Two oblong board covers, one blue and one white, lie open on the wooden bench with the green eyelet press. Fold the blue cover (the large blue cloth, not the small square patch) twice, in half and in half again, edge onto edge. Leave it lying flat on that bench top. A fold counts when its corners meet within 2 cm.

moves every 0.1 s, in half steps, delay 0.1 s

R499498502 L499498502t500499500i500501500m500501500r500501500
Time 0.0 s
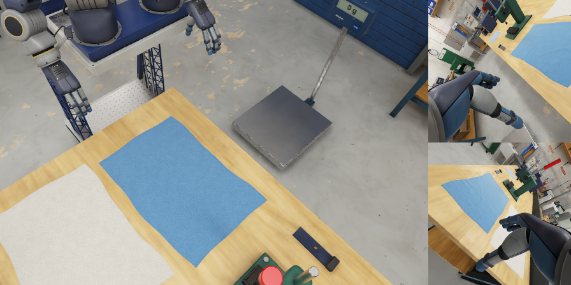C557 R415672390500600500569500427081t513490603i518589604m503590605r489590602e413555442 L497652431500600500431500572080t513510603i518411604m503411605r489410602e461550509

L493508493500502500500t500489501i500512501m500512500r500512500
L483524479500504500500i500514501
L472542463500506500500t500486501i500513501m500512500r500512500
L465556449500510500500t500488500i500511500m500512500r500512500
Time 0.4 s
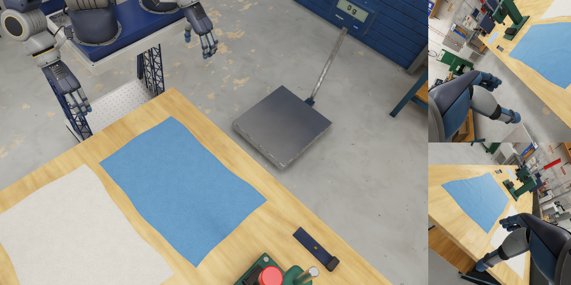C557 R415672390500600501569501427081t513490603i518589604m503590605r489590602e413555442 L495655428500600500433500574066t513501604i518423605m503421605r489420602e465551506

L461562441498510499500t500488500i500511500m500512500r500512500
L457564439498510499500t500489500i500509500m500511500r500511500
L457564439500512500500t500490499i500504499m500503499r500506500
L459564440499512502500t500497500i500502500m500504500r500503500
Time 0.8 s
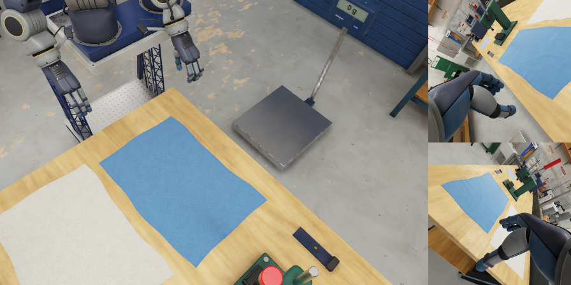C557 R415672390500600500569501427081t513490603i518589604m503590605r489590602e413555442 L487670414500600501439500579040t513487605i518435606m503434605r490434602e481558488

L459566440497510500500t500495499i500506499
L459566440498510499500t501484496i500512498m500507499r500501500
L461566441500510500500t500495500i500503500m500501500
L462568442500510500500t500504501i500496501
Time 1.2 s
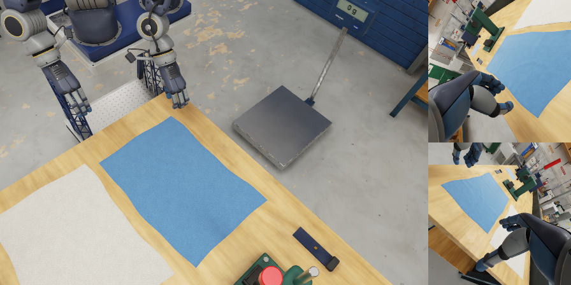C557 R415672390500600500569501427081t513490603i518589604m503590605r489590602e413555442 L478685400500600500445500584023t513477603i518443604m503438605r490435602e490571468

L465572446498510499500
L467578453497508500500
L477574467499506502500
L487564484500504500500
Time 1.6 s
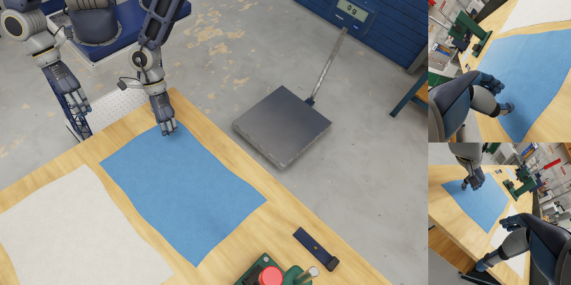C557 R415672390500600500569501427081t513490603i518589604m503590605r489590602e413555442 L471702389500600500451500587034t513484605i518437606m503437605r490436602e492588451

L495548494t500501500
L496532499
L499518502
hold
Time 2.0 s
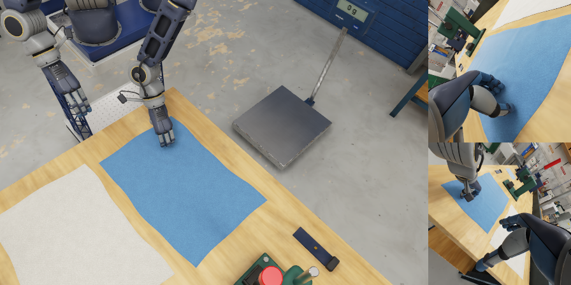C557 R415672390500600501569501427081t513490603i518589604m503590605r489590602e413555442 L469711387500600500452500588035t513485605i517437605m503437605r490436602e493598444

hold
Rt500506501i500494501m500493500r500493500 L492504519i500499500
Rt500511501i500488501m500488500r500488500 L484504533m500499500
Rt500512501i500487501m500488500r500488500 L483504539
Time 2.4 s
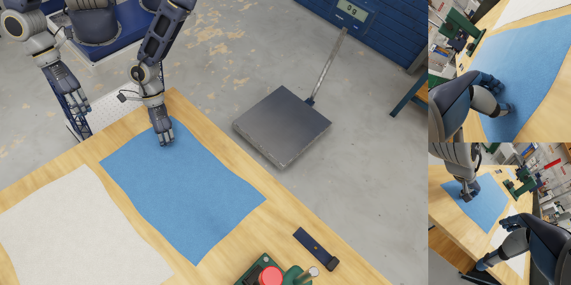C557 R415672390500600501569501427081t513493604i518585605m503586605r490586602e413555442 L468711389500600499452501588035t513484604i517436605m503436605r490436602e493599444

R503498500t500512500i500489500m500488500r500489500 L481504541
R518502485t500511500i500489500m500488500r500488500 L481504541t500502500
R535508468t500512500i500489500m500488500r500488500 L481502538
R554512450t500505500i500498500m500499500r500494500 L487492525
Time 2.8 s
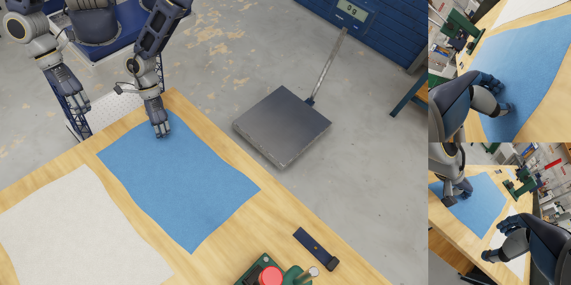C557 R418673388500600501569501427051t513507605i518570606m503571605r490571602e414555441 L465711396500600499452501588035t513484604i517435605m503436605r490436602e493598445

R568514438t501516498i500493499m500496499r500495500 L496476512t500503501
R574516432t500503500i500497500m500497500 L508454499t500501500
R574516432500500500500t500502500i500497500m500498500 L519444487
R574516432t501513497i500490498m500494499 L545454468t500499500
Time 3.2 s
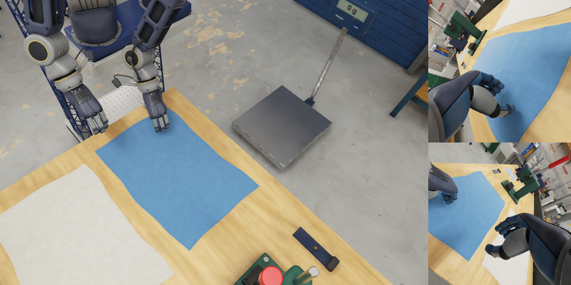C557 R433677373500600501569501428034t513518604i518564605m503566605r490565602e422560432 L465705397500600500452500588037t513486605i517436605m503436605r490436602e492593448

R575516431t500498500i500499500m500498500 L568468452
R575516431499500502500i500501500 L581478444502500501500
R574516432 L580484441
R574516432500500500500 L580488441
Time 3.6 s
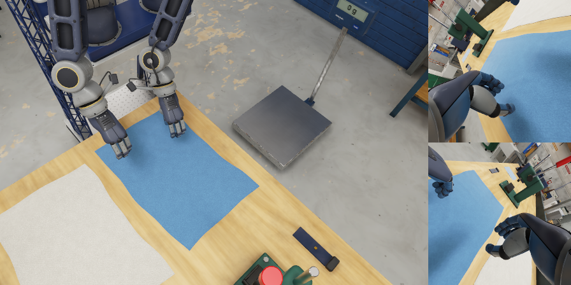C557 R450681358499600501569502428033t513517604i518562605m503563605r490564602e431567423 L480698386499600501452499588037t513485605i517436605m503436605r490436602e496588453

R574516432 L580490441500498500500
R573516431 L583492441
R574518432 L582494442
R574518432 L582494442502500501500
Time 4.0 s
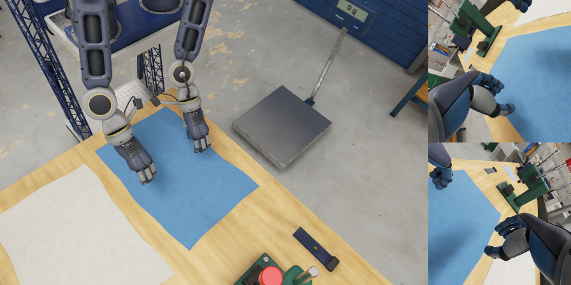C557 R467685342499600502569502428036t513515604i518563605m503563605r490564602e440576414 L498697373499600501451498587036t513485605i517436605m503436605r490436602e500592453

R574520432500500500500 L580494441
R573522431 L581496440
R573526431 L581500440
R571530433 L580504441500498500500
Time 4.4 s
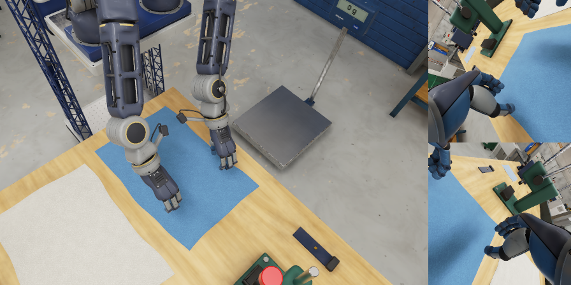C557 R483690327498600503569503428036t513515604i518563605m503563605r490564602e451591407 L517697359498600502451497587036t513485605i517436605m503436605r490436602e506601450

R568532438499500502500 L576506443
R558530448 L568506452
R545524460 L552506463
R524512480 L528502481
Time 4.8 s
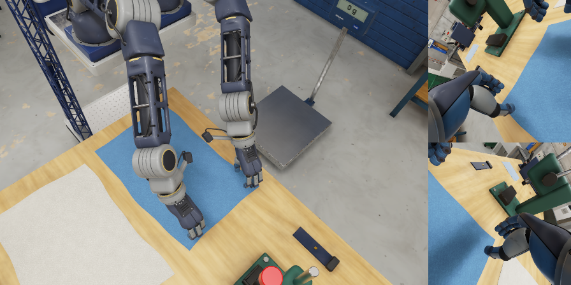C557 R497698314497600503569504428036t513515604i518563605m503563605r490564602e460612401 L532698348498600503450496587036t513485605i517436605m503436605r490436602e511620446

hold
hold
R499496502 L499498502500500500500
hold
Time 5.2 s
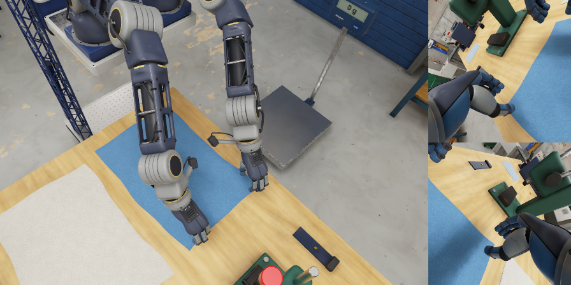C557 R499699312497600502569504428036t513515604i518563605m503563605r490564602e461617399 L535699346498600503450497587036t513485605i517436605m503436605r490436602e511625445

hold
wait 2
R498496503 L498494503
L497494505
R498496503
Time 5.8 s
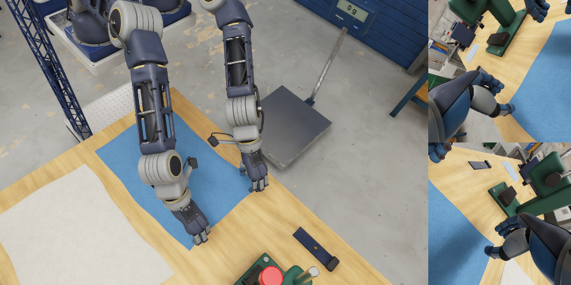C557 R499699312497600502569503428036t513515604i518563605m503563605r490564602e461617399 L535699346498600503450496587036t513485605i517436605m503436605r490436602e511625445

hold
hold
hold
R502518501 L500518500
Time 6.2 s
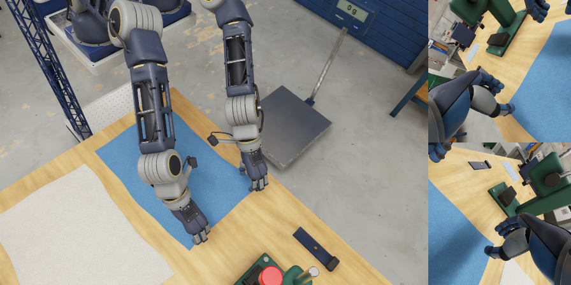C557 R499698312497600502569503428036t513515604i518563605m503563605r490564602e461616399 L535698346498600503450497587036t513485605i517436605m503436605r490436602e511624445

R506540499 L502540497
R504552498e505548489 L502552497
R501552498e504548491 L501554498
R502540501 L500540500
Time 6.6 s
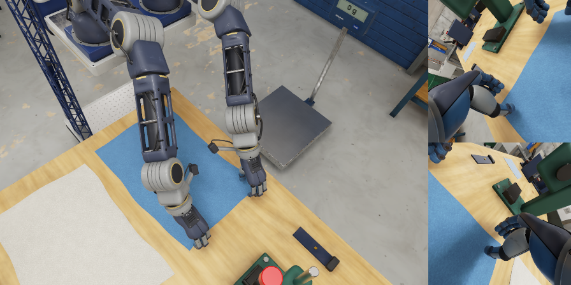C557 R500708312497600502569504428036t513515604i518563605m503563605r490564602e461623398 L535708345498600503450496587036t513485605i517436605m503436605r490436602e510630443

R500524503 L499522502
R498508503 L498508503
hold
Ri500502500m500501500
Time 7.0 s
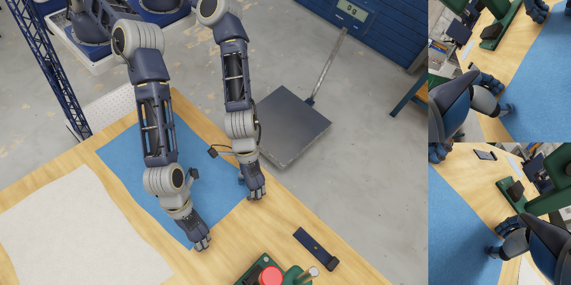C557 R500711311498600502569503428035t513515604i517562605m503563605r490564602e461627397 L535711345498600502450497587036t513485605i517437605m503436605r490436602e510634442

hold
Rt500505500i500497501m500496501r500495500 Lt500494500i500504501m500504501r500505500
R495506507i500497501m500496501
R494506508r500495500 L494508508i500505500m500505500r500505500
R490508510t500504500i500495500m500495500r500495500 L492508511t500495500i500507500m500506500r500505500
R489508512t500504500i500494500m500494500r500495500 L491510513t500495500m500506500r500505500
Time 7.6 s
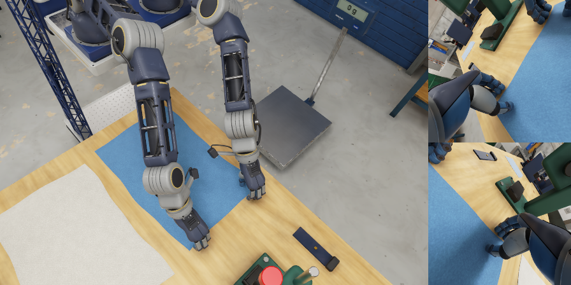C557 R500711312498600501569502428029t513519604i517562606m503560606r490560602e461626397 L535711345498600501450498587028t513480605i517438606m503440606r490440602e510634442

R489508512r500495500 L490510515t500495500m500505500r500505500
R489508512t500504500i500492499m500494499r500495500 L488510514t500495500i500510499m500506500r500505500e507500507
R489508512t500504500i500492499m500494500r500495500 L489508512t500495500i500511499m500506500r500505500
R489506509i500492499m500495500r500494500 L492506511t500495500m500506500r500505500
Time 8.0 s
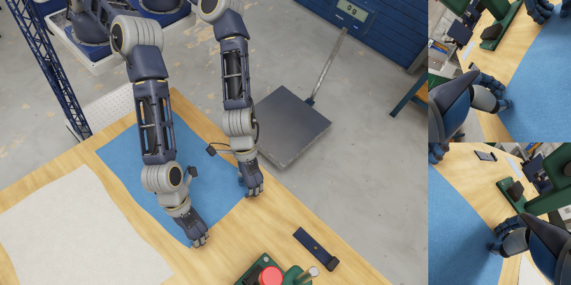C557 R499711313499600501569502428022t513523604i517561606m503554605r490554602e461624397 L534711346499600501450498587018t513475605i517441606m503446606r490446602e511632443

R490502508t500503500m500495500r500494500 L493504510t500495500i500509499m500506500r500506500
R493498507t500504500i500494500m500494500r500494500 L495500507t500495499i500508499m500506499r500506500
R495494507i500495500r500494500 L495494507t500494499i500508499m500506499r500506500
R493486507t499504500i500495500m500495500r500494500 L491486509i500507500m500506500r500506500
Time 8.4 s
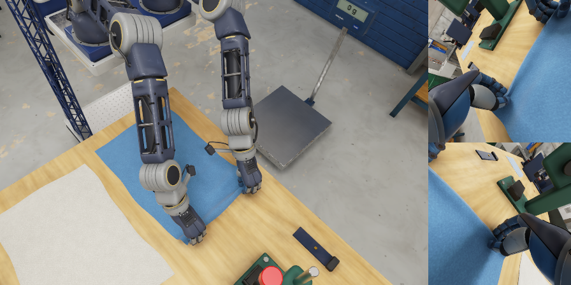C557 R498711314498600502569503428011t513527604i517554605m503547605r490547603e461623398 L533711347498600502450497587005t513470605i517451606m503453606r490453602e511631444

R484470516t499504500i500494500m500494500r500494500 L484470516i500506500m500505500r500506500
R473456525t500504500i500494500m500494500r500495499 L474458526t499495500i500506499m500505500r500506500
R465444532t500505500i500494500 L467444533i500507498m500505499
R464442534t500505500i500493499 L465442536t500491497i499507497m500504498
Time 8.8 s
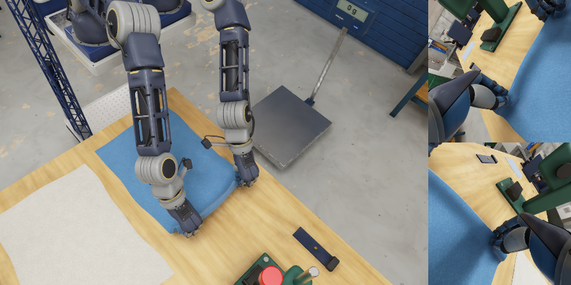C557 R495706317498600502569503428001t512531605i517547606m503541606r489540603e459614399 L530706350498600503450497587000t513469605i518457606m503458606r489460603e511622446

R477462523t500507500i500493499r500499500 L476462524t502477490i498514494m501508496
R492486511i500493498 Lt505465481i497521489m502512493
Rt501512496m501495497 L499498502t505462478i497523487m502513493
R499498502t502527489i498486494m501491495
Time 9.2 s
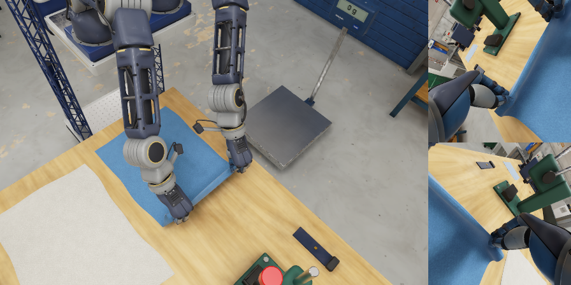C557 R490698321498600502569503428000t513531606i518543606m503541607r489538602e456603402 L525698355498600503450497587000t511466605i518460605m503459606r489462603e510611449

Rt505538479i497479489m502487492 Lt506470481i497517490
Rt505540476i496478488m502487492
Rt505540476
hold
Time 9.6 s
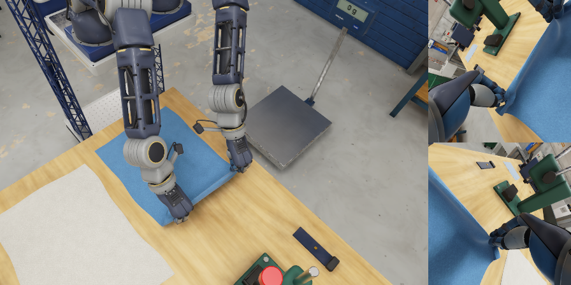C557 R490698321497600502569503428000t513533606i519542606m502539606r489538602e456603402 L525698355498600503450497587000t511460603i517464603m502460606r489462603e510611449

hold
hold
hold
hold
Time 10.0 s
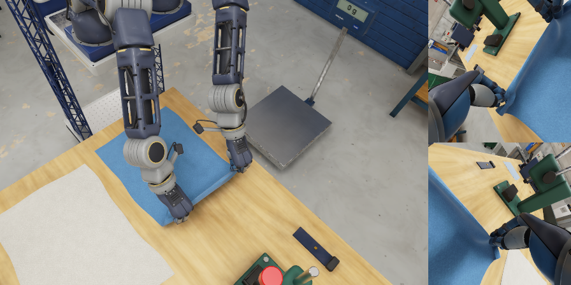C557 R490698321497600502569503428000t513533606i519542606m502539606r489538602e456604402 L525698355498600503450496587000t511460603i518464603m502460606r489462603e510611449

hold
Lt506474483
hold
Lt502508503i500493502m501497499r500496500
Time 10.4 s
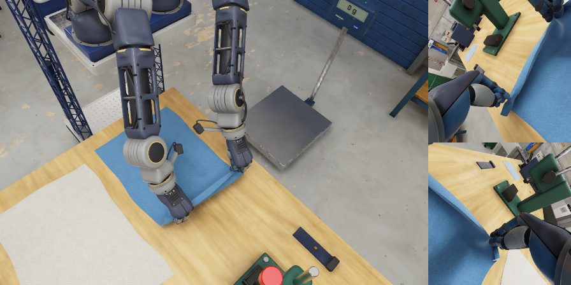C557 R490698321497600502569503428000t513533606i519543606m502539606r489538602e456604402 L525698355498600503450496587000t511456601i517465603m503461606r489462603e510611449

hold
Lm501498499
Lt506475484i498515492m502511493r500498500
hold
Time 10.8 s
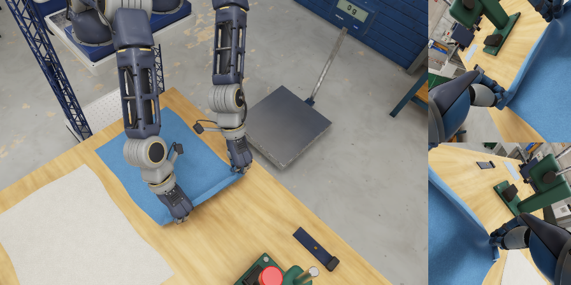C557 R490698321497600502569503428000t513533606i519543606m502539606r489538602e456604402 L525698355498600503450496587000t511456601i517462603m503457606r489459602e510611449

hold
Lt505483490i499511494m502508496
Lt505487492i499509495m502507496
Lm502506496
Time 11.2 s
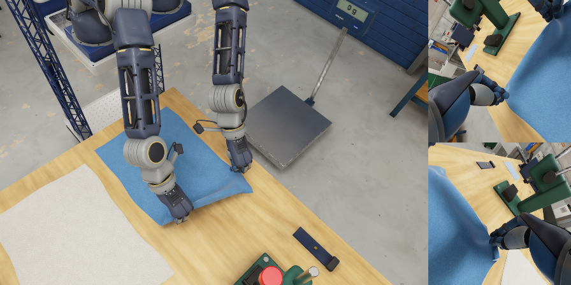C557 R490698321497600502569503428000t513533606i519543606m502539606r489538602e456604402 L525698355498600503450497587000t510453600i517464603m502459605r490458602e510611449

Lt505487492
Lt506484490i499511494m503508496
Lt506481487i499513492m503509495
Lt506479486i499514492
R497492505 L495492507m500510494
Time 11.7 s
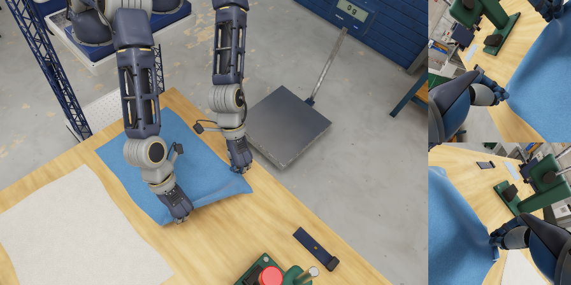C557 R490698321497600502569503428000t513533606i519543606m502539606r489538602e456604402 L525698355498600503450497587000t511453600i517465602m503459605r490458602e510611449

R484476516e498478510 L486476517t506481487i499512493m503508495
R472456529 L473456528t506485490i499511494m502508496
R460434540 L460436540t506484489m502508495
R450422548 L451424549t506485490e480416540
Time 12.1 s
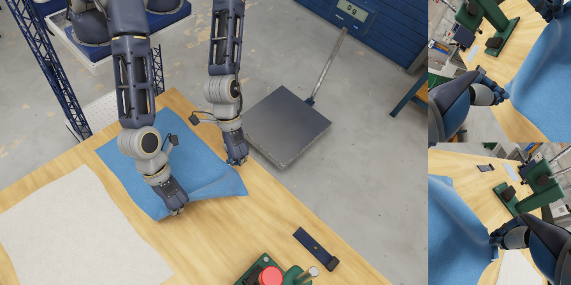C557 R486691326497600502569503428000t513533605i519543606m502539606r489538602e455598405 L521692359498600503450497587000t510450598i517465603m502460604r489458602e509604451

R446420553500500497500 L448420554498500499500t506486491i499511494m502507496e476416544
R444428556 L444426556e472420547
R439438560 L438438561
R434458563500502500500 L434458566
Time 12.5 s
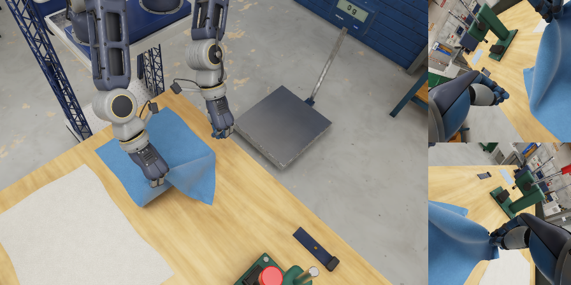C557 R474675337499600501569502428000t513533605i519543606m502539606r489538602e446579414 L509675370499600501450498587000t510450598i517464603m502460604r489458602e503585460

R431494567e455456532 L431494567501502498500
R431530567500500500500e460476511 L433530565498502499500e462472510
R438554561e471494492 L438556561e477492494
R441566556498500499500e489510480 L443568558500500500500e495510482
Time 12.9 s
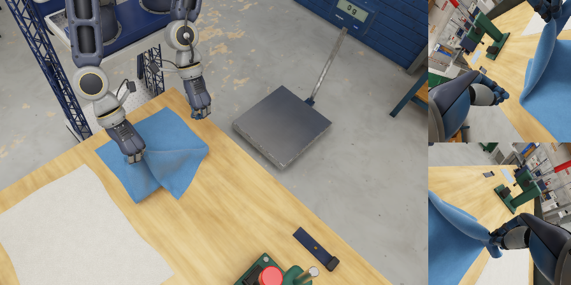C557 R459677351499600501568501427000t513533605i519543606m502539606r489538602e436569421 L495677384500600501451499587000t510450598i517464603m502460604r489458602e493574467

R445574554e505522472 L445574554
R445576552 L446574553
R446578550 L447576551498500499500
R450574548 L450574548
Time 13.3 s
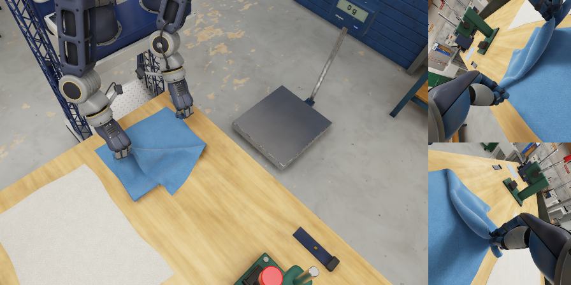C557 R447693362500600500568500427000t513533605i519543606m502539606r489538602e436573416 L483693396500600501451499587000t510450598i517464603m502460604r489458602e495578461

R459562542 L459562542
R467550533 L466548535
R476536524500502500500 L476536524
R483524517 L484524516
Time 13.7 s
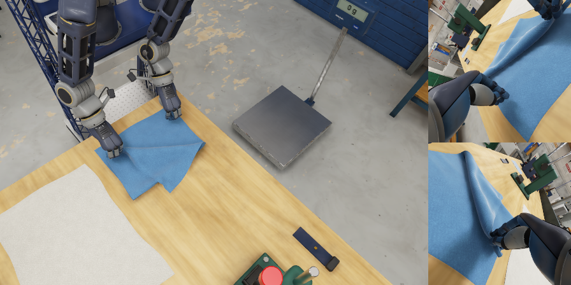C557 R439707370500600500568500427000t513533605i519543606m502539606r489538602e439583407 L474706404500600500451500587000t510450598i517464603m502460604r489458602e498589453

L491510509
hold
L500498503
hold
hold
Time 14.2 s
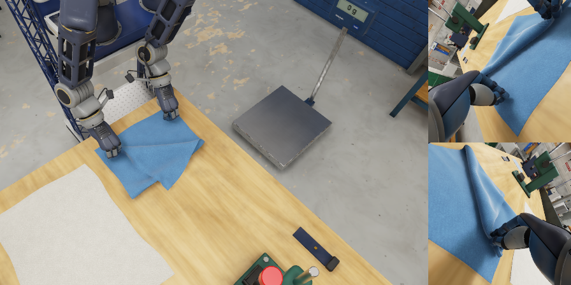C557 R437709372500600500568500426000t513533605i519543606m502539606r489538602e439586405 L473709405500600500451500587000t510450598i517464603m502460604r489458602e498592451

hold
hold
R500500503 L502500501
R500500503498500499500
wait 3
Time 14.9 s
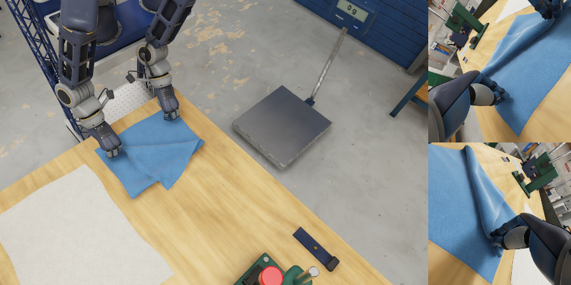C557 R437709372500600500568500426000t513533605i519543606m502539606r489538602e440586404 L473709405500600500451500587000t510450598i517464603m502460604r489458602e498593451

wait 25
R499498502
hold
hold
hold
Rt504535480i497480489m502491494r500502500 L499470494t505491495i499507497m502503498r500497501
Rt502518491i498493496m501502498r500507501 L501444484500502500500t503514505i501486504m501488502r499486502
Rt500497498i499509500m500511499r500515501 L503440461500506500500t500540508i501464504m500468503r498468501
Rt500488499i499513500m500513500r499516500 L504450435500512500500t500547506i500457501m498462501r500465499e477468516
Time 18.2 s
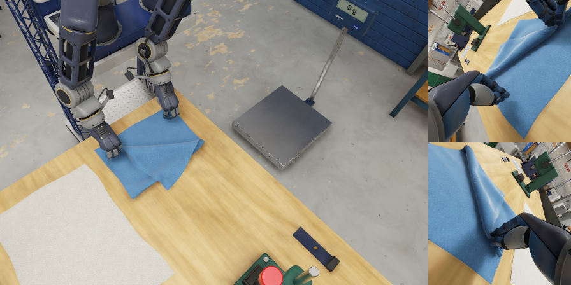C557 R437709372500600500568500426000t513534605i518544606m503540606r489540602e439586404 L473703403500600500452500588000t511451599i518461605m503458605r489454603e496587454

Rt500485500i500512499m501514500r500512500 L506464419502516501500i502462500m500468500r501474498e477488501
Rt500488500m501511500 L507476412502516501500t502526499i499482498m502483498r502487498e485504487
Rt500496501i500502500m500505500 L508484408500516500500i499488497r501495499e487518476
Rm500501500 L508490408500518500500t501507499
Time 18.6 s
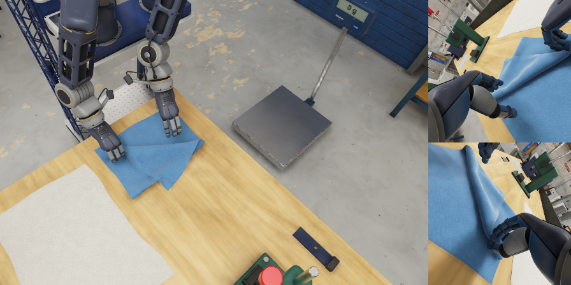C557 R437709372500600500568500426021t513522604i518557605m504555605r489556602e439586404 L475695386500600502461498592061t511496605i519424608m502421606r489420603e492584455

L508496408502518501500
Rt500501500 L508500408502518501500
L508508408500518500500
L509514414500516500500
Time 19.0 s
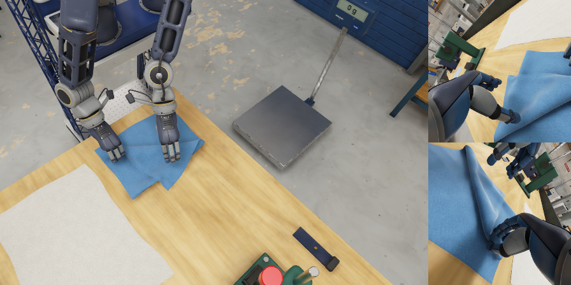C557 R437709372500600500568500426022t513522605i517556606m504556605r489556603e439586404 L477694366499600503474497597071t512503605i518419607m504418606r490418602e489591447

L507516427500514500500
L506514446500510500500
L503508471498506499500
hold
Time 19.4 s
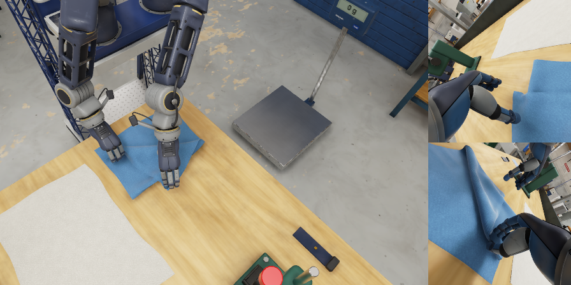C557 R437709372500600500568500426021t513523605i517556606m504556605r489556603e439586404 L479698349499600504484496599071t512503604i518419607m504418606r490418602e493606440

hold
hold
L497520500t500494500i500499499m500505500r500505500
L496540499t500488500i500505499m500511500r500512500
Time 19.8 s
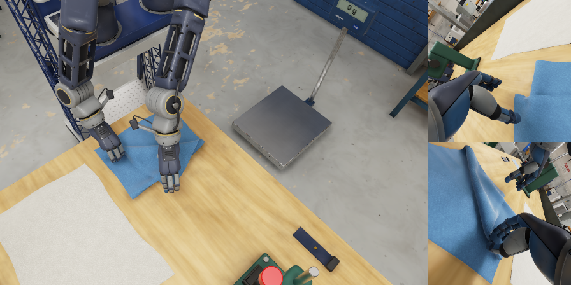C557 R437709372500600500568500426021t513523605i517556606m504556605r489556603e439586404 L479699348500600503485497599071t512503604i518419607m504418606r490418602e493608440

L494552501t500488500m500511500
L497552500t500489500m500511500r500512500e498538486
L499540502t500496500i500506499m500505500r500505500e501530491
L500524503t500496500i500509500m500505500r500505500e499518494
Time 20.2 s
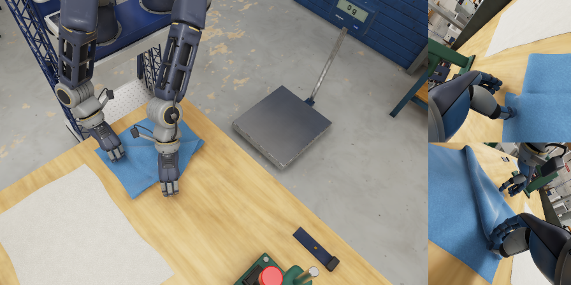C557 R437709372500600500568500426021t513523605i517556606m504556605r489556603e439586405 L478709347500600503485497599051t512491605i517424606m504429606r490430602e491614437

Lt500497500i500510500m500504500r500503500e498508496
Lt500497500i500510500
Li500501500m500501500
Lt501486498i500507500m500505499r500502500
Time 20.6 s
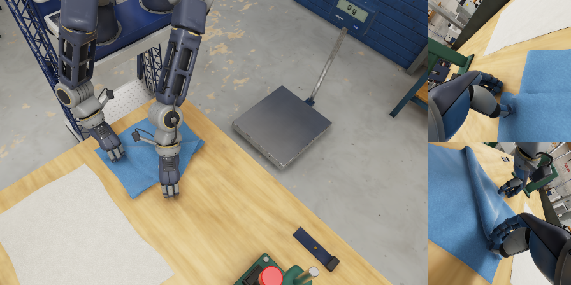C557 R437709372500600500568500426021t513523605i517556606m504556605r489556603e439586404 L478711347500600502485498599042t512487605i517429606m504435605r490435602e491616436

Lt502473493i500515498m500509498
Lt503466488i500522497m500512497r500503500
Lt502478492i500520497m500510498r500505500
L498508510t502484492i500518495m500511498r500508500
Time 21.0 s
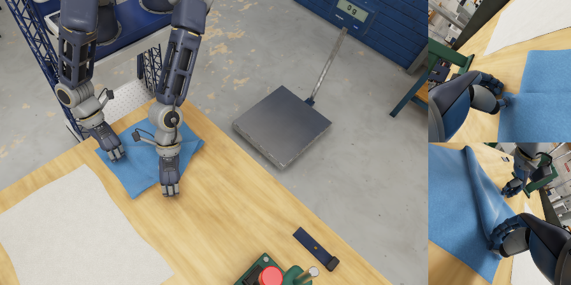C557 R437709372500600500568500426021t513523605i517556606m504556605r489556603e439586404 L478711347500600502485498599011t514464600i518438605m504443604r490437602e491616436

L496504512t501491496i499513496m500510498r500509500
L496504512t501492497m500509499r500508500
L496502512t501492497i499511497m500506499r500506500
L498504513t502490495i500513496m500505499r500505500
